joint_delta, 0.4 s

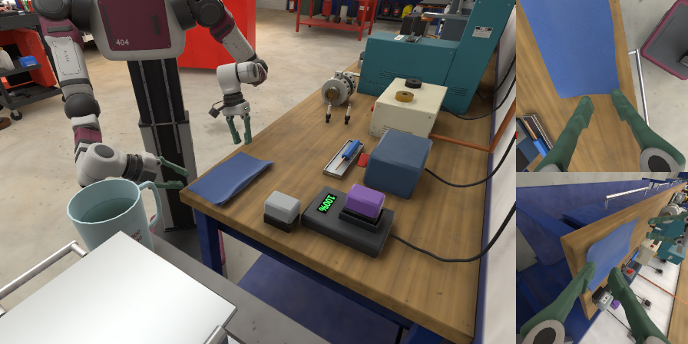R joints 35 -4 43 -124 85 159, 432 78 937, -22 81 -55, -27 49 83, 22. L joints -19 36 139 -156 100 -26, 259 283 941, 28 14 -95, -68 -67 -30, 30. Torso joints 875. Camera 1132 157 1453, -79 16 -59, 20 98 0

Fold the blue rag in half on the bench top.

R494529534537536220507 L594508462546562532530
